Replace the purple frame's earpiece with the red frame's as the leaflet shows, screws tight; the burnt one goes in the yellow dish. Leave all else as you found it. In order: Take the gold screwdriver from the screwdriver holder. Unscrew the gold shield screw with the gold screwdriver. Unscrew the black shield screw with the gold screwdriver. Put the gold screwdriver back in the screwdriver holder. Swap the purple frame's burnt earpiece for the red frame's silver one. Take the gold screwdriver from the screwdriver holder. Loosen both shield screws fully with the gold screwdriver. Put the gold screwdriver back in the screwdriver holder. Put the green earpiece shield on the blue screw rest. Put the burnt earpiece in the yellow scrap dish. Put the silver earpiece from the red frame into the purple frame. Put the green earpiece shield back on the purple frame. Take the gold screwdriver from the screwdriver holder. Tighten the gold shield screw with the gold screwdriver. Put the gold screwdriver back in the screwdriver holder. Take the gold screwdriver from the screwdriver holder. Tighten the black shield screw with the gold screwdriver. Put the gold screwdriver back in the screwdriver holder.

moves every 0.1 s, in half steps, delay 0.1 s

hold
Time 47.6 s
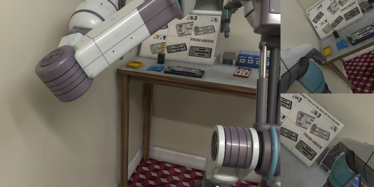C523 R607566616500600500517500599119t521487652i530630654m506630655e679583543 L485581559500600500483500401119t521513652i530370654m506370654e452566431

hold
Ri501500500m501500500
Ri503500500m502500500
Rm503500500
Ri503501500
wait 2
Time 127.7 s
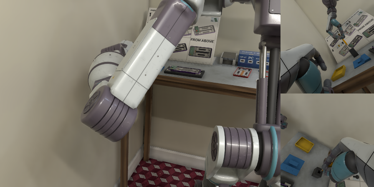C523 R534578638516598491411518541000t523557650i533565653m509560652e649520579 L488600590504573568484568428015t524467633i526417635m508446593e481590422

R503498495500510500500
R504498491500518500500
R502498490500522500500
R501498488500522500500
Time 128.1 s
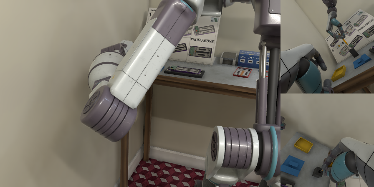C523 R535577637515598490414518547000t523557650i533565653m509560652e651520579 L488600590505573568484568429015t524467633i526417635m508446593e481589422

R502498487500524500500
R502498487500524500500
R505498486500524500500
R503498485500526500500
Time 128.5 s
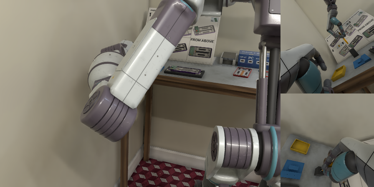C523 R535577634513598487423518561000t523557650i533565653m509560652e653519579 L488600590505573568484568429015t524467633i526417635m508446593e481589422

R501498484501526498500e507488500
R501500484501526498500
R501498484500528500500
R503500482500528500500
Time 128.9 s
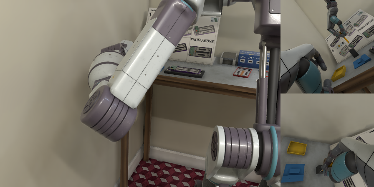C523 R535576630511598486437518575000t523557650i533565653m509560652e655517579 L488600590505573568484568429015t524467633i526417635m508446593e481589422

R504500483500528500500
R503500482500530500500e497490500
R504500481498530499500
R502498480498530499500
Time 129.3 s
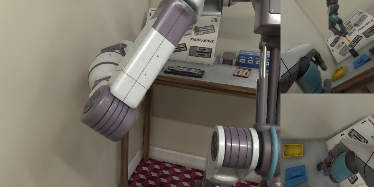C523 R536577627506598483455518587000t523557650i533565653m509560652e656517579 L488600590505573568484568428015t524467633i526417635m508446593e481589422

R502502480501530498500
R501500481501530498500
R501502481500530500500
R502502480500532500500e487498501
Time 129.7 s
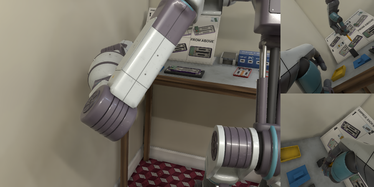C523 R536577622503598482476518595000t523557650i533565653m509560652e654516579 L488600590505573568484568428015t524467633i526417635m508446593e481589422

R502502480500532497500
R500502478500530497500
R500506478498530499500
R501504481500532500500
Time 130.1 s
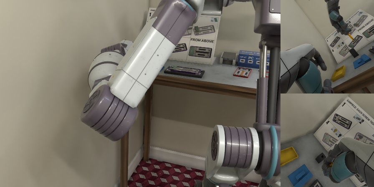C523 R537577618498598482499518598000t523557650i533565653m509560652e652517579 L488600590504573568484568428015t524467633i526417635m508446593e481589422

R501504481501532498500e480502501
R500506478500532497500
R500504478498530499500 L500500500
R500506478498530499500
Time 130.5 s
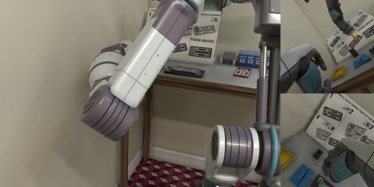C523 R537578614494598483523518596000t523557650i533565653m509560652e648518579 L488600590504573568484568428015t524467633i526417635m508446593e481589422

R501506481500530500500
R501506481501530498500e478504500
R501506481500530497500e479486502
R500508478498530499500e479476502
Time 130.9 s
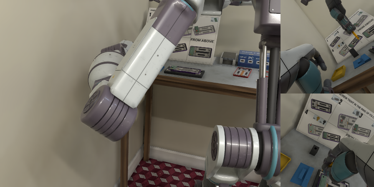C523 R537579609490598485544518588000t523557650i533565653m509560652e645521579 L488600590504573568484568428015t524467633i526417635m508446593e481589422

R501508481498530499500
R500508483500528500500
R501510481498528499500e481512499
R503508482500526497500e483490500
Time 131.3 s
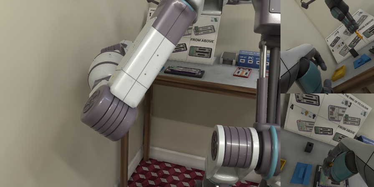C523 R537581605487598487562518576000t523557650i533565653m509560652e641520579 L488600590505573568484568428015t524467633i526417635m508446593e481589422

R503508482501526498500e484478501 Le502502501
R503506482500526500500
R503510482498526499500
R501508484498524499500e487514498
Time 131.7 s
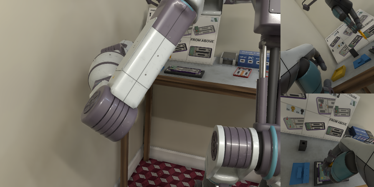C523 R538583601485598490576518562000t523557650i533565653m509560652e638519579 L488600590505573568484568428015t524467633i526417635m508446593e481589422

R501508484498522499500
R503508485500522500500
R504508483500522500500
R503508485500520500500e491498499
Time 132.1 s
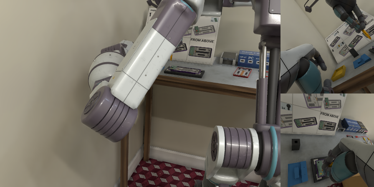C523 R538584598483598493586518547000t523557650i533565653m509560652e636522578 L488600590505573568484568429015t524467633i526417635m508446593e481590422

R501504491498512499500
hold
hold
hold
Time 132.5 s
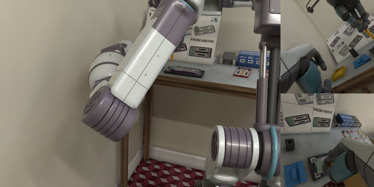C523 R538586596483598494590518539000t523557650i533565653m509560652e634522578 L488600590505573568484568428015t524467633i526417635m508446593e481589422

R500502500
hold
R500504500
hold
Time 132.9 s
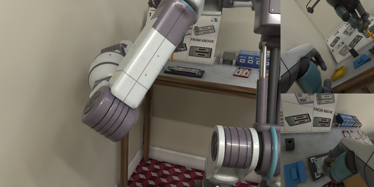C523 R538586596483598494590518539000t523557650i533565653m509560652e634523578 L488600590505573568484568428015t524467633i526417635m508446593e481589422

R500504500
R500504500
R500504500
hold
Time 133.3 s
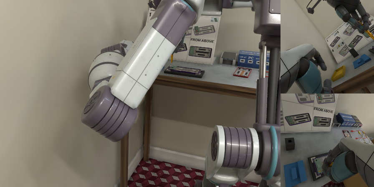C523 R538587596483598494590518539000t523557650i533565653m509560652e634523578 L488600590505573568484568428015t524467633i526417635m508446593e481589422

R500502500
hold
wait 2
R500500503
hold
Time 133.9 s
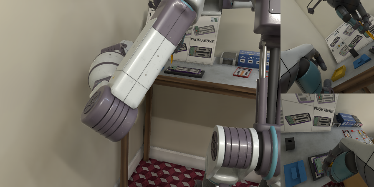C523 R538587596483598494590518539000t523557650i533565653m509560652e634523578 L488600590505573568484568429015t524467633i526417635m508446593e481589422

R502500501
R502500501
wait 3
R500502500
hold
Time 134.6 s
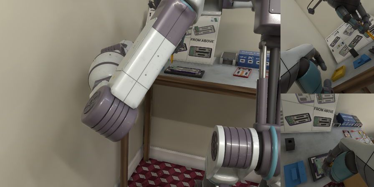C523 R539587597483598494590518539000t523557650i533565653m509560652e635523578 L488600590505573568484568428015t524467633i526417635m508446593e481589422

hold
R503502500
hold
R500502500
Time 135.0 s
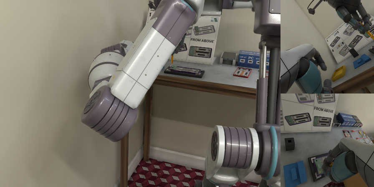C523 R539588597483598494590518539000t523557650i533565653m509560652e635524578 L488600590505573568484568429015t524467633i526417635m508446593e481589422

R498502499
hold
R500502500
hold
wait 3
